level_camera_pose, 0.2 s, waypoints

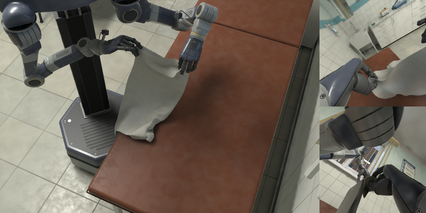R -90 1061 1028, 89 34 -30, 32 -94 -11, 0, tips 22 56 119, 21 73 125, 5 43 124, -12 53 121, -28 103 103. L 94 1072 947, -18 98 -7, 35 13 93, 6, tips 13 -35 123, 21 -49 125, 4 -64 124, -13 -49 122, -27 -49 109. Camera 2073, 0 82 57, 100 0 0
R477765507589534470532406489000t500500500i500500500m500500500r500500500l500500500 L524768487482598493535513593006t500500500i500500500m500500500r500500500l500500500

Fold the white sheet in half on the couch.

R478765507589534469532406489000t495501499i500497500m500499499 L524768487482598492535514593000t503488496i499510496r500501499l499499500
